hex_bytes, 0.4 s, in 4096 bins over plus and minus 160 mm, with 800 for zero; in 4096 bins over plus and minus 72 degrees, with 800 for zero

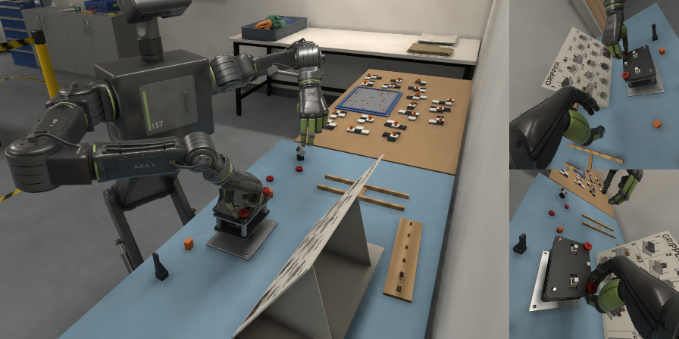R -38 544 751, 0 100 0, 84 0 54, 17, tips 15 30 124, 24 63 125, 7 63 126, -10 40 63, -21 39 57. L 134 458 972, 1 100 -1, -2 1 100, 30, tips 16 -24 124, 23 -69 126, 6 -69 126, -9 -40 66, -21 -39 60. Base. Camera 673, -1 50 87, 100 2 0

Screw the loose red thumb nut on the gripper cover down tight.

8058048088047FEB8AFAB7FB8457ED7FE7F37F97F87E37EE8017FF7DF80280E7DF800800800800800800B20800800800800800800800800800800800800800800800800800800
